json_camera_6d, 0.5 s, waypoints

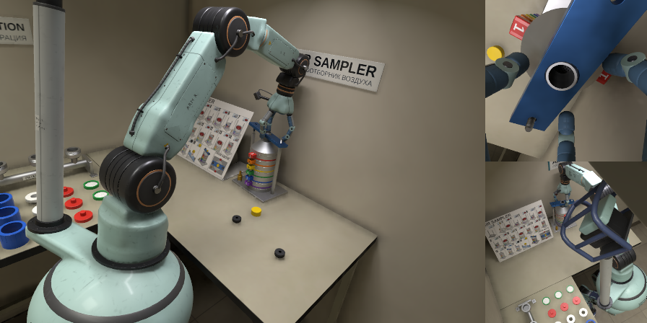R 105 -100 1049, -24 86 45, 75 -13 65, 74, tips 0 -45 147, 39 23 147, -39 23 146. Base. Camera 586, 10 -89 -43
{"arm": {"position": [0.105, -0.100, 1.049], "rotation": [-0.615, -0.497, 0.612, 0.750, -0.130, 0.648], "gripper": 0.074, "thumb": [0.000, -0.045, 0.147], "index": [0.039, 0.023, 0.147], "middle": [-0.039, 0.023, 0.146]}, "base": [0.000, 0.000, 0.000]}

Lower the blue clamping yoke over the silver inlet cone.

{"arm": {"position": [0.108, -0.097, 1.047], "rotation": [-0.600, -0.549, 0.582, 0.739, -0.102, 0.666], "gripper": 0.074, "thumb": [0.000, -0.046, 0.147], "index": [0.039, 0.023, 0.146], "middle": [-0.038, 0.023, 0.146]}, "base": [0.000, 0.000, 0.000]}
